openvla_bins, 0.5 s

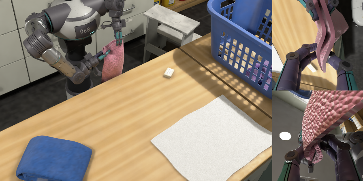R -124 -169 1478, 75 -60 26, -43 -15 89, 3, tips 0 -8 98, 8 7 98, -8 5 98. L -77 -204 1479, 7 90 42, -30 -38 87, 2, tips 0 10 97, 8 -4 96, -8 -3 97. Camera 1076, 5 -70 -71

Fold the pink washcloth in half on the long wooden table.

147 162 100 128 128 128 0 128 128 128 128 128 128 128 128 128 146 162 101 128 128 128 0 128 128 128 128 128 128 128 128 128
